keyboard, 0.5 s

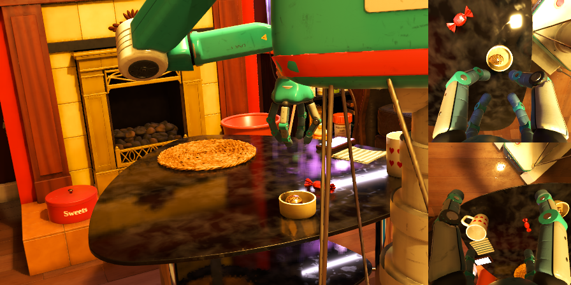R 407 180 1000, 0 100 0, -92 0 39, 126, tips 0 -73 123, 72 0 123, 0 72 123, -72 0 123. L 144 264 962, 0 100 0, 86 0 -51, 43, tips 0 28 124, 28 0 123, 0 -29 123, -28 0 123. Camera 436, -2 26 96, 100 8 0

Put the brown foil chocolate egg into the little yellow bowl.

esc
